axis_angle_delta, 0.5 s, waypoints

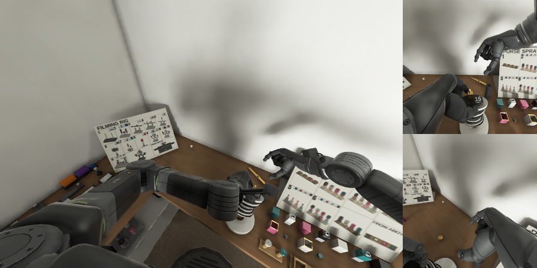R 443 -156 1044, -9 52 -85, 98 18 0, 43, tips 15 7 125, 15 86 125, 7 44 74, -10 40 66, -22 39 59. L 331 -95 1023, 7 -52 -85, -99 -12 0, 15, tips 16 -27 124, 15 -67 125, 6 -46 62, -10 -43 56, -22 -42 51. Base. Head 15 42. Camera 73 20 1496, 72 20 -66, 26 -97 0

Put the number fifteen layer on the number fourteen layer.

right position: 0.0 0.0 0.0; thumb: 0.1 0.0 0.0; index: 0.0 0.0 0.0; middle: 0.0 0.0 0.0; ring: 0.0 0.0 0.0; little: 0.0 0.0 0.0
left position: -0.1 0.1 -0.1; rotation: 0.44 0.90 0.00 0.1; gripper: 1.8; thumb: 0.0 0.3 0.0; index: 0.0 -0.2 0.0; ring: 0.0 0.0 -0.1; little: 0.1 0.1 0.1
head: 0.1 0.0
